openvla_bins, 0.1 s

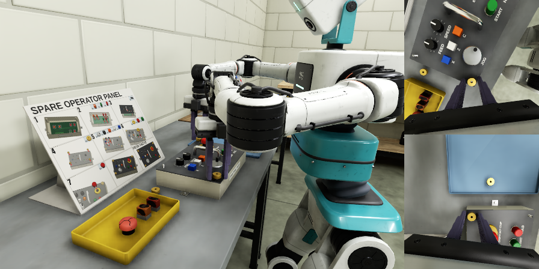R -12 13 1087, -4 96 29, 86 18 -48, 36. L 43 114 769, -4 95 29, 98 -2 20, 36. Base. Camera 407, 3 -95 -30

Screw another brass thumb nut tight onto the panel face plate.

128 128 128 128 120 126 0 128 128 128 128 120 126 0 128 128 128
